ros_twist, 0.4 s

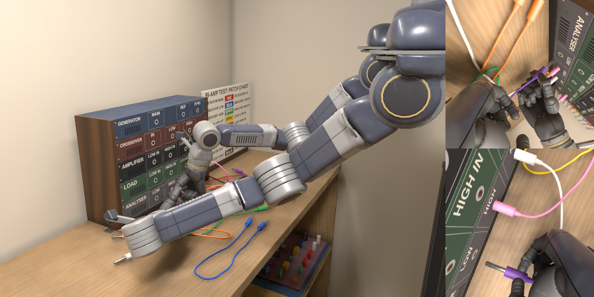R 621 -30 854, 51 55 -66, -17 -69 -71, 2, tips 18 34 106, 18 57 108, 6 45 62, -10 43 55, -22 42 51. L 551 54 933, -6 -91 41, -13 42 90, 11, tips 18 -28 106, 17 -66 108, 7 -43 75, -10 -40 66, -21 -39 59. Base. Camera 198 837 1311, 28 -92 -28, -96 -29 -1

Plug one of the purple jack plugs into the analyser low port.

right_twist: {linear: {x: 0.022, y: -0.006, z: -0.011}, angular: {x: 0.01, y: -0.01, z: 0.00}}
right_gripper: {position: 0.000}
right_thumb: {thumb_x: -0.004, thumb_y: -0.020, thumb_z: 0.014}
right_index: {index_x: -0.005, index_y: 0.019, index_z: 0.014}
right_middle: {middle_x: 0.000, middle_y: 0.000, middle_z: 0.000}
right_ring: {ring_x: 0.000, ring_y: 0.000, ring_z: 0.000}
right_little: {little_x: 0.000, little_y: 0.000, little_z: 0.000}
left_twist: {linear: {x: 0.000, y: 0.000, z: 0.000}, angular: {x: 0.00, y: 0.00, z: 0.00}}
left_gripper: {position: 0.012}
left_thumb: {thumb_x: 0.000, thumb_y: 0.000, thumb_z: 0.000}
left_index: {index_x: 0.000, index_y: 0.000, index_z: 0.000}
left_middle: {middle_x: 0.000, middle_y: 0.000, middle_z: 0.000}
left_ring: {ring_x: 0.000, ring_y: 0.000, ring_z: 0.000}
left_little: {little_x: 0.000, little_y: 0.000, little_z: 0.000}
cmd_vel: {linear: {x: 0.000, y: 0.000}, angular: {z: 0.000}}
